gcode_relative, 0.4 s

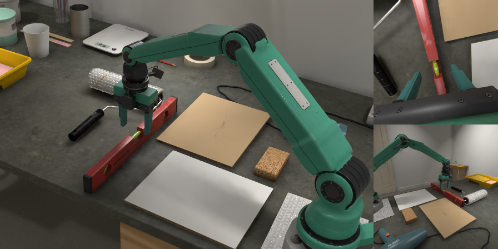R 489 318 74, 0 0 -100, -70 -71 0, 66. Camera -661 573 891, 78 -27 -57, -29 -95 5

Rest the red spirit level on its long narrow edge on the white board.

G91 G1 X-0.5 Y0.6 Z-36.5
